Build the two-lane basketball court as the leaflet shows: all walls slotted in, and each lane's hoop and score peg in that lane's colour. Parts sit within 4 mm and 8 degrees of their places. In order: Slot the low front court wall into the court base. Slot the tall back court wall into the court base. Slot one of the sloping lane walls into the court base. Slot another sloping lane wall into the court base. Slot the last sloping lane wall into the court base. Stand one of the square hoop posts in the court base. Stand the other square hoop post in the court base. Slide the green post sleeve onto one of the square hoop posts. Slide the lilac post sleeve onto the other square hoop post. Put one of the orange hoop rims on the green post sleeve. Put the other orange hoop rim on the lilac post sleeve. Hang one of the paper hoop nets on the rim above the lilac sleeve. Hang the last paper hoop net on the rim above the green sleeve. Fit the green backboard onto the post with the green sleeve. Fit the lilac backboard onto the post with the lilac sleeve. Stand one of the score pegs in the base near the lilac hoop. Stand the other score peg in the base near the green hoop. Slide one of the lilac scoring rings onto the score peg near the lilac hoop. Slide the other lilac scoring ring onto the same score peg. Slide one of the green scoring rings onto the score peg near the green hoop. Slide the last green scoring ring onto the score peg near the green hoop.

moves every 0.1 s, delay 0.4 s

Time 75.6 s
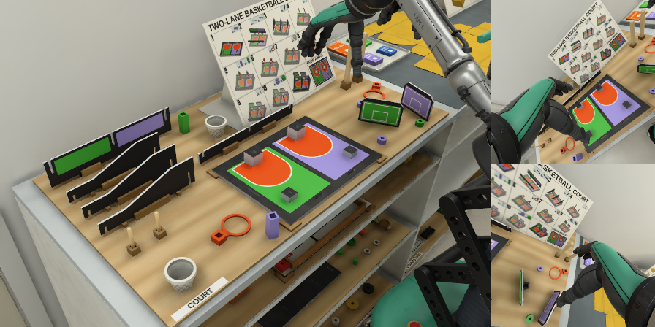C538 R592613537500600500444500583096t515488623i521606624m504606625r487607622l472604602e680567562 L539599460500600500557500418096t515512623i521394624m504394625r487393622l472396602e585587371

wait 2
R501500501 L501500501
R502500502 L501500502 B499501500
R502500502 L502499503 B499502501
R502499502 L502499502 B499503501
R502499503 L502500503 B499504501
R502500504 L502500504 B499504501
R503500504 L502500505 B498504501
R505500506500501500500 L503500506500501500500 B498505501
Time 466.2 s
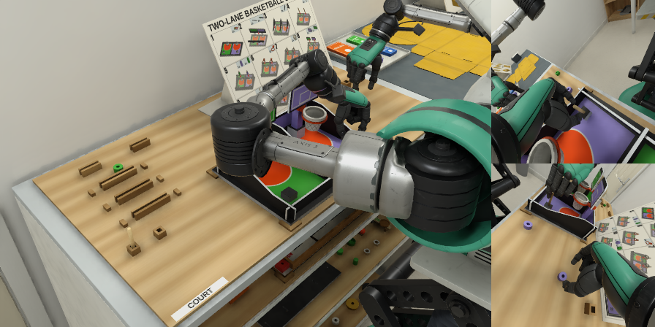C538 R578659541504600495417500444025t515519625i515575626m506543574r490540566l479539559e659609509 L559656480509599495406507466012t515473624i515433625m506457573r490460566l479462559e494604402

L501491500
L501486500e500490502
L501484499
L497483496
L491484490
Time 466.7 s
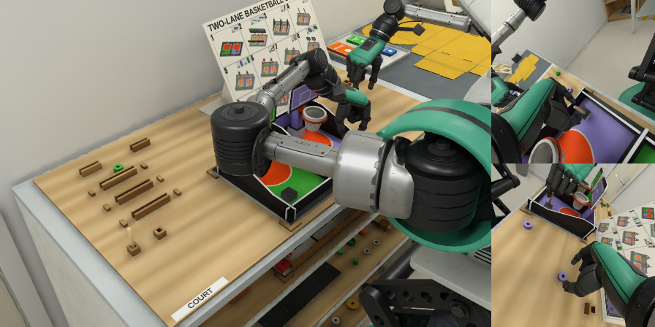C538 R578659541504600495417500444025t515519625i515575626m506543574r490540566l479539559e659609509 L559654481509599495406507466013t515473624i515433625m506457574r490460566l479461559e494604402

L478488478500498500500
L467494468500497500500e480496461
L462498462499497500500e481497454
L462499462499497500500e485499453
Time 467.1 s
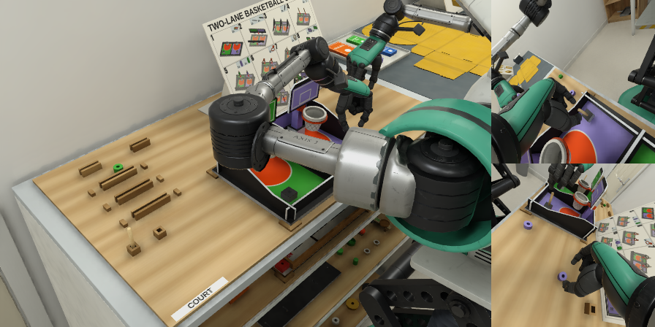C538 R578659541504600495417500444025t515519625i515575626m506543574r490540566l479539559e659608509 L557647479509600496406507466013t515473624i515433625m506457574r490460566l479461559e493600400

L463498463e489499452
L463499462499498500500e492500452
L462498462499497500500e495499452
L462498462499497500500e498500453
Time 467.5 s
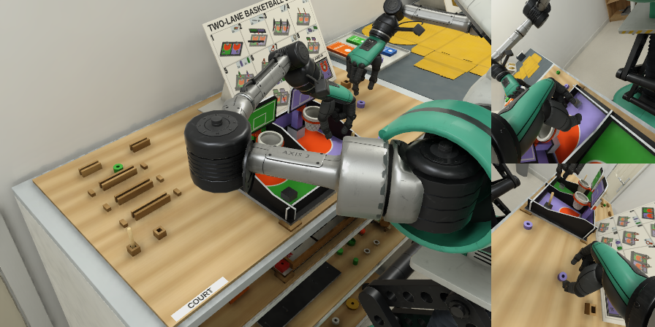C538 R578658541504600495417500444025t515519625i515575626m506543574r490540566l479539559e659608509 L542645464509600496408507461013t515473624i515433625m506457574r490460566l479461559e485599381

L462498463499497500500e502499455
L462498463499497500500e505498457
L462498463499497500500e508496459
L462498463499497500500
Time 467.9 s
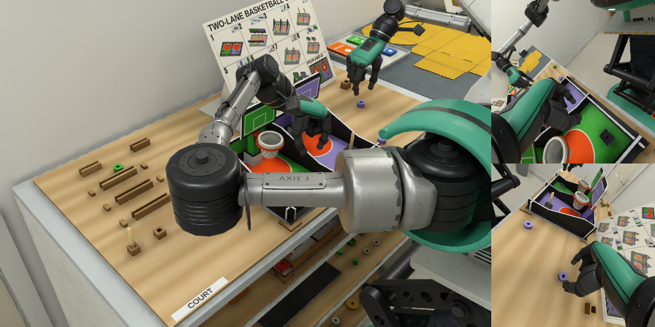C538 R578659541504600495417500444025t515519625i515575626m506543574r490540566l479539559e659609509 L524644446509600497410507457013t515473624i515433625m506457574r490460566l479461559e483599360

L460498466500497500500
L458500469499496500500
L457500473499496500500
L457501477499495500500
